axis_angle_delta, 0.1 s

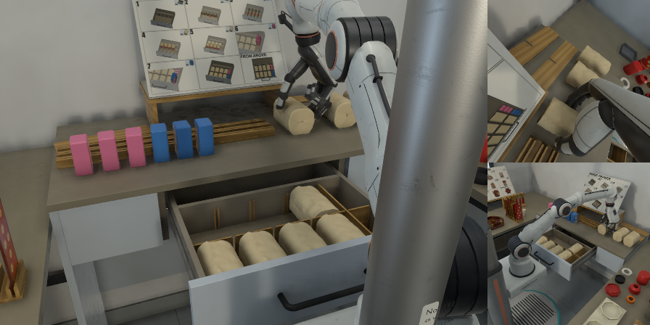R 785 -183 194, 6 44 -90, 0 -90 -44, 79, tips 21 17 177, 34 116 178, 9 117 178, -14 57 94, -31 56 84. Base. Camera -231 335 583, 85 -30 -44, -34 -94 -1

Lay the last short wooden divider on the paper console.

position: 0.0 0.0 0.1; gripper: 8.6; thumb: 0.0 -0.4 0.0; index: 0.0 0.4 0.0; middle: 0.0 0.4 0.0; ring: 0.0 0.0 0.0; little: 0.0 0.0 0.0
base: 0.0 0.0 0.0
